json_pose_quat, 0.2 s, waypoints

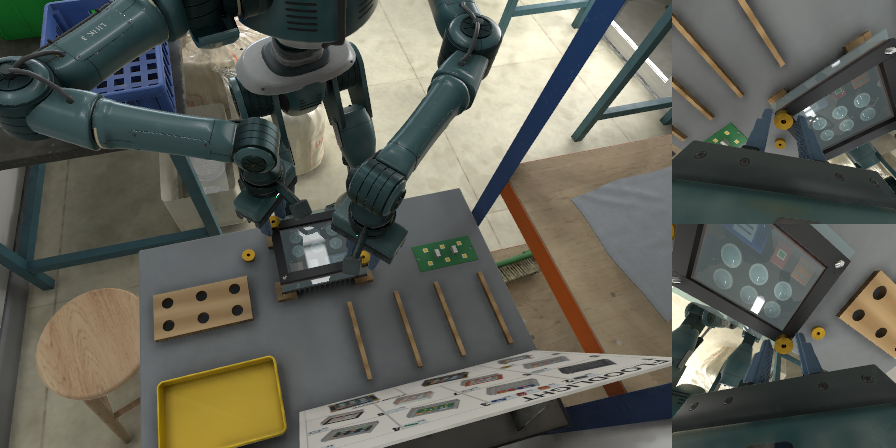R 368 -238 79, 0 0 -100, 55 -83 0, 33. L 503 -123 80, -1 -1 -100, -87 -50 1, 33. Base. Camera 759 -321 738, -44 24 -86, 44 90 3
{"right": {"position": [0.368, -0.238, 0.079], "rotation": [0.002, -0.958, -0.288, -0.001], "gripper": 0.033}, "left": {"position": [0.503, -0.123, 0.080], "rotation": [0.004, 0.865, -0.502, -0.001], "gripper": 0.033}, "base": [0.000, 0.000, 0.000]}

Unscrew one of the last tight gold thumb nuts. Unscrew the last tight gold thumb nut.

{"right": {"rotation": [0.002, -0.998, -0.059, -0.002]}, "left": {"position": [0.504, -0.122, 0.079], "rotation": [0.002, 0.709, -0.705, 0.001]}}
